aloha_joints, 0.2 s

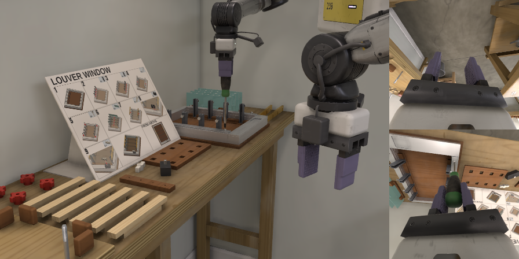R joints 24 82 -46 140 69 -82 73, 290 -353 237, -1 0 -100, 28 96 0, 29. L joints 32 92 -67 137 64 -66 86, 266 401 200, 0 1 -100, -58 82 0, 52. Torso joints 589. Base. Camera 527 1003 453, -10 -95 -28, -99 10 0
[0.558, 1.598, -1.162, 2.388, 1.113, -1.157, 1.509, 0.55, 0.414, 1.438, -0.805, 2.445, 1.196, -1.427, 1.266, 0.31, 0.589, 0.000, 0.000, 0.000]

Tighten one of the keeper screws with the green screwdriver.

[0.558, 1.597, -1.162, 2.388, 1.113, -1.158, 1.509, 0.55, 0.420, 1.439, -0.809, 2.447, 1.197, -1.429, 1.110, 0.00, 0.589, 0.000, 0.000, 0.000]
